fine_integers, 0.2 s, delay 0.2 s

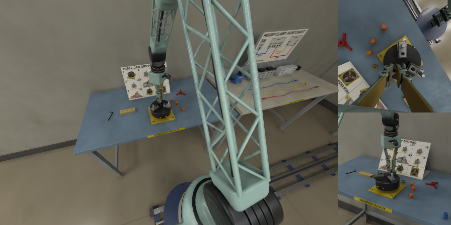R 745 81 148, 0 1 -100, -75 66 0, 12. Camera 56 190 745, 65 -17 -74, -26 -97 0
74454,8080,14781,-13004,28560,79,1245

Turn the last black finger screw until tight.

74187,8585,14802,-4969,30988,-10,0
